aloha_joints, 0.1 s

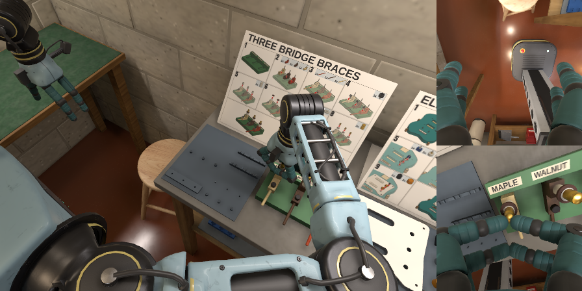R joints 74 59 -78 95 82 -89 144, 498 -300 945, 0 0 -100, -31 -95 0, 1, tips 19 -9 109, 19 9 109, -19 6 107, -19 -6 107. L joints -6 127 13 140 -61 66 -40, 318 250 1047, 0 0 -100, 0 -100 0, 112, tips 19 66 131, 19 -66 131, -19 -66 131, -19 66 131. Torso joints 727. Base. Camera 93 -344 1553, 51 29 -81, 52 -86 2
[-0.111, 2.210, 0.230, 2.445, -1.071, 1.151, -0.693, 1.00, 0.019, 0.066, 0.131, 0.019, -0.066, 0.131, -0.019, -0.066, 0.131, -0.019, 0.066, 0.131, 1.299, 1.022, -1.366, 1.660, 1.426, -1.548, 2.508, 0.01, 0.019, -0.009, 0.109, 0.019, 0.009, 0.109, -0.019, 0.006, 0.107, -0.019, -0.006, 0.107, 0.727, 0.000, 0.000, 0.000]

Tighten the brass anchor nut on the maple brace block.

[-0.113, 2.211, 0.232, 2.444, -1.070, 1.151, -0.693, 1.00, 0.019, 0.066, 0.131, 0.019, -0.066, 0.131, -0.019, -0.066, 0.131, -0.019, 0.066, 0.131, 1.297, 1.019, -1.368, 1.657, 1.424, -1.547, 2.513, 0.00, 0.019, -0.009, 0.108, 0.019, 0.008, 0.109, -0.019, 0.006, 0.107, -0.019, -0.006, 0.106, 0.726, 0.000, 0.000, 0.000]
